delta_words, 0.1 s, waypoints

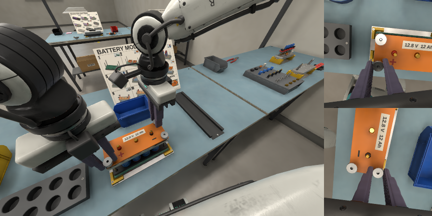R -20 303 239, 0 100 0, -51 0 86, 24. L -148 305 104, -1 100 0, 74 0 67, 24. Base. Camera 426, 0 71 70, 100 0 0

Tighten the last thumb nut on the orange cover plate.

R left 1 down 1 near 1 cw 31 open 9 L right 4 up 1 near 1 cw 31 tipright 1 open 10 B500500500
